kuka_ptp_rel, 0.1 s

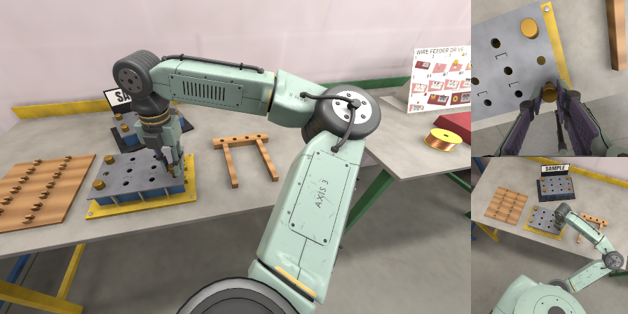R joints 35 111 -74 113 116 -96 -93, 593 188 949, 0 0 -100, -7 -100 0, 23. Torso joints 586. Base. Camera 239 2 1321, 73 2 -68, 3 -100 0

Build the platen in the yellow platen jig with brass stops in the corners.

PTP_REL {A1 -0.09, A2 -0.12, A3 -0.17, A4 0.11, A5 -0.17, A6 0.13, A7 0.11}
GRIP(0.3)
